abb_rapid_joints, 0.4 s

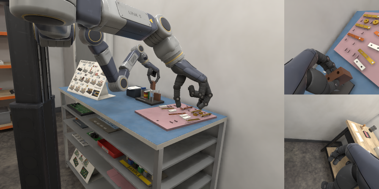R joints 65 97 -94 113 64 -60 58, 493 -241 257, 1 0 -100, 100 0 1, 49, tips 15 14 125, 24 79 126, 6 78 125, -10 40 66, -21 40 60. L joints 35 34 24 94 12 -97 -39, 423 518 179, 0 0 -100, -97 -26 0, 15, tips 16 -31 124, 24 -61 125, 7 -61 125, -10 -42 56, -22 -42 51. Torso joints 701. Base. Camera 344 -817 428, 1 97 -25, 100 0 4
T_ROB_R: MoveAbsJ [64.8,97.3,-94.3,112.8,63.8,-60.0,57.7], vmax, fine, tool0;
T_ROB_R: g_MoveTo 49.1;
T_ROB_R: Set_thumb [15.0,14.4,124.5];
T_ROB_R: Set_index [23.9,78.7,125.6];
T_ROB_R: Set_middle [5.9,78.4,125.4];
T_ROB_R: Set_ring [-10.2,39.8,66.5];
T_ROB_R: Set_little [-21.3,39.6,59.7];
T_ROB_L: MoveAbsJ [34.6,33.5,24.0,94.4,11.7,-97.4,-38.7], vmax, fine, tool0;
T_ROB_L: g_MoveTo 15.0;
T_ROB_L: Set_thumb [15.6,-30.8,124.0];
T_ROB_L: Set_index [24.1,-60.6,125.3];
T_ROB_L: Set_middle [7.0,-60.9,125.3];
T_ROB_L: Set_ring [-10.4,-42.4,55.7];
T_ROB_L: Set_little [-22.0,-42.1,50.6];
Set_torso [701.3];
Set_base [0.0,0.0,0.0];

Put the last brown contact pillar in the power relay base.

T_ROB_R: g_MoveTo 49.2;
T_ROB_R: Set_thumb [15.1,14.2,124.5];
T_ROB_R: Set_middle [5.8,77.5,125.4];
T_ROB_R: Set_ring [-10.3,39.9,66.4];
T_ROB_R: Set_little [-21.7,39.6,59.1];
T_ROB_L: MoveAbsJ [34.1,36.3,24.6,91.9,-2.1,-90.1,-21.6], vmax, fine, tool0;
T_ROB_L: g_MoveTo 0.2;
T_ROB_L: Set_thumb [17.3,-47.8,118.9];
T_ROB_L: Set_index [22.5,-52.0,122.5];
T_ROB_L: Set_middle [6.3,-52.3,121.9];
T_ROB_L: Set_ring [-10.6,-42.6,55.5];
T_ROB_L: Set_little [-21.6,-42.1,50.4];
Set_base [0.0,0.1,0.0];
